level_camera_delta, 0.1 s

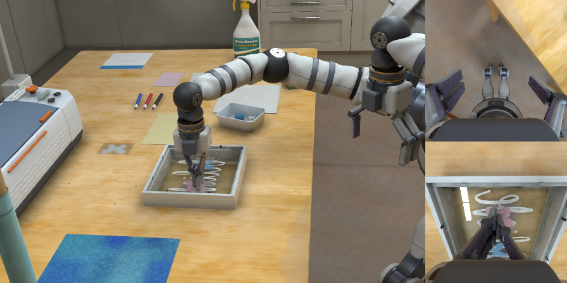R -94 742 1144, 1 100 0, -98 1 18, 0. L 288 556 930, 0 100 0, -57 0 82, 120. Camera 773, -4 48 87, 100 8 0

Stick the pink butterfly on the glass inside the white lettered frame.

R499506502500500501500 L500500500
